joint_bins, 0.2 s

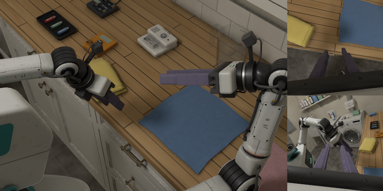R joints 78 58 1 82 -50 110 14, 358 -322 350, 22 93 -29, 79 -35 -50, 32. L joints 141 -4 -114 78 -42 57 -138, 453 -156 132, 27 -34 -90, -47 -86 18, 42. Torso joints 244. Camera -299 -338 1033, 66 8 -75, 8 -100 -3

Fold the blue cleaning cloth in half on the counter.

138 151 76 131 110 113 114 64 126 128 126 141 114 100 125 63 129
